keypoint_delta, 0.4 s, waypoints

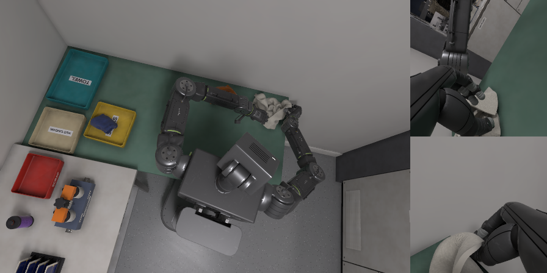R 640 1197 589, -10 67 74, 94 -18 29, 0, tips 12 29 105, 17 43 106, 2 41 107, -10 39 102, -23 40 92. L 413 1137 462, 28 94 17, -90 20 38, 28, tips 12 -19 104, 18 -59 105, 3 -60 105, -11 -60 102, -24 -62 91. Base. Camera 1213, 10 95 30, 99 -11 0

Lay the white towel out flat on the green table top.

R516475499484509486482509491t505530486i499484492m502490495r500500500 L500500500504499498496501502t500500500i500501500l500500500 B500500500
